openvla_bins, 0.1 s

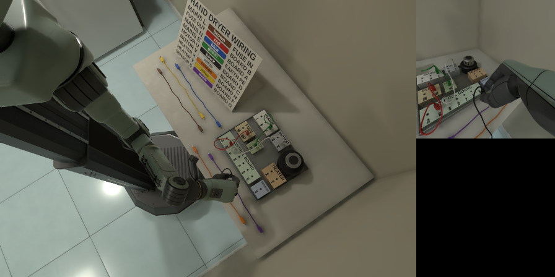R 80 143 1026, 26 -17 95, 92 34 -19, 0, tips 18 47 148, 21 70 151, 8 54 75, -14 52 67. Base. Camera 2045, -8 -28 -96

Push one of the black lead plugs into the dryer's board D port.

135 113 139 131 125 121 1 128 128 128 128 128 128 128 128 128 128 128 128 128 128 128
